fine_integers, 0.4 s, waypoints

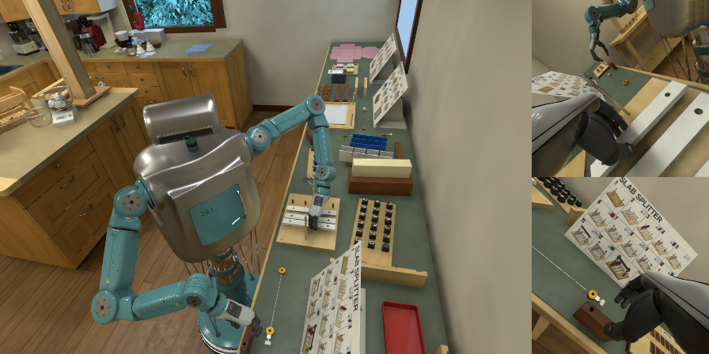R 455 -133 963, 1 0 -100, 80 60 1, 38, tips 15 20 125, 21 73 126, 4 74 125. L 265 339 913, 3 -7 -100, -53 85 -7, 22, tips 15 -23 124, 22 -61 125, 4 -59 126. Base. Camera 884 -272 1893, -65 42 -63, 60 79 -9
45526,-13308,96319,13944,28090,49,3801,1500,2030,12467,2137,7304,12563,431,7358,12548,26476,33859,91280,-8608,30085,-1157,2175,1526,-2320,12436,2163,-6066,12525,351,-5923,12587,0,0,0

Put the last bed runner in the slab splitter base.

45526,-13306,96320,13944,28091,49,3828,1513,2006,12468,2133,7311,12560,435,7366,12545,26390,33816,91076,-8644,30185,-791,675,1719,-5242,11442,2010,-4260,11823,409,-4896,12147,-2,6,1
